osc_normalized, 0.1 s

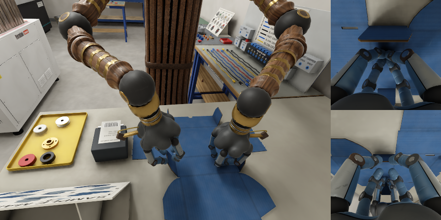R 762 -110 83, 0 33 -95, -71 67 23, 28, tips 0 -25 180, 24 -1 179, 0 23 179, -22 0 179. L 764 92 20, 0 -4 -100, 70 71 -3, 0, tips 0 8 177, 10 0 177, 0 -9 178, -10 0 178. Base. Camera 1075 -182 549, -76 12 -64, 10 99 6

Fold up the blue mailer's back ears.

[0.003, 0.098, -0.003, 0.031, 0.001, -0.002, 0.73, 0.000, 0.007, -0.004, -0.004, 0.006, -0.004, 0.000, 0.000, 0.000, 0.000, 0.000, 0.000, 0.001, 0.002, -0.001, 0.000, 0.000, 0.000, 1.00, 0.000, 0.000, 0.000, 0.000, 0.000, 0.000, 0.000, 0.000, 0.000, 0.000, 0.000, 0.000, 0.000, 0.000, 0.000]
